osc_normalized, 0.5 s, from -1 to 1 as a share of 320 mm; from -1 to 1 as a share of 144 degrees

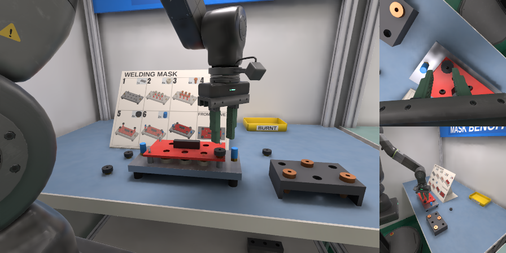R 425 -163 117, 0 0 -100, -76 65 0, 35. Base. Camera -9 -212 265, 92 28 -28, 28 -96 -2

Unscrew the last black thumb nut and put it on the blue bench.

[-0.023, 0.014, -0.015, 0.000, 0.000, -0.019, 0.37, 0.000, 0.000, 0.000]
